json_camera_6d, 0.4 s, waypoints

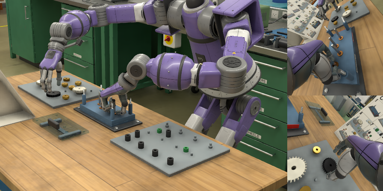R -351 -38 1863, -1 94 34, -35 31 -88, 67, tips 15 6 124, 24 88 126, 6 88 125, -10 41 66. L -104 68 1657, -2 94 35, 90 17 -41, 6, tips 18 -32 106, 18 -61 108, 7 -45 63, -10 -43 56. Base. Camera 662, 1 -94 -34
{"right": {"position": [-0.351, -0.038, 1.863], "rotation": [0.937, 0.130, -0.325, -0.350, 0.313, -0.883], "gripper": 0.067, "thumb": [0.015, 0.006, 0.124], "index": [0.024, 0.088, 0.126], "middle": [0.006, 0.088, 0.125], "ring": [-0.010, 0.041, 0.066]}, "left": {"position": [-0.104, 0.068, 1.657], "rotation": [0.439, -0.306, 0.845, 0.899, 0.165, -0.407], "gripper": 0.006, "thumb": [0.018, -0.032, 0.106], "index": [0.018, -0.061, 0.108], "middle": [0.007, -0.045, 0.063], "ring": [-0.010, -0.043, 0.056]}, "base": [0.000, 0.000, 0.000]}

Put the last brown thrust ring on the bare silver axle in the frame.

{"right": {"position": [-0.351, -0.038, 1.863], "rotation": [0.937, 0.130, -0.325, -0.350, 0.313, -0.883], "gripper": 0.066, "thumb": [0.015, 0.006, 0.124], "index": [0.024, 0.088, 0.126], "middle": [0.006, 0.088, 0.125], "ring": [-0.010, 0.041, 0.066]}, "left": {"position": [-0.104, 0.067, 1.657], "rotation": [0.438, -0.306, 0.845, 0.899, 0.165, -0.406], "gripper": 0.006, "thumb": [0.017, -0.031, 0.106], "index": [0.018, -0.062, 0.108], "middle": [0.007, -0.045, 0.063], "ring": [-0.010, -0.043, 0.056]}, "base": [0.000, 0.000, 0.000]}
